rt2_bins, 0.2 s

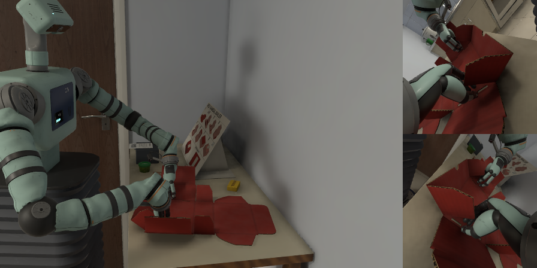R 428 -153 25, 5 0 -100, 18 98 1, 7, tips 11 28 104, 18 46 104, 5 49 105. L 429 62 25, 5 0 -100, -17 99 -1, 6, tips 10 -30 104, 17 -47 104, 0 -50 106. Base. Camera 529 -1098 610, 1 96 -28, 100 0 3

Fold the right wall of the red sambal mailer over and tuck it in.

0 128 128 128 128 128 128 153 128 123 129 128 135 128 127 134 128 128 128 128 128 128 128 155 129 134 128 129 121 128 129 123 128 128 128 128
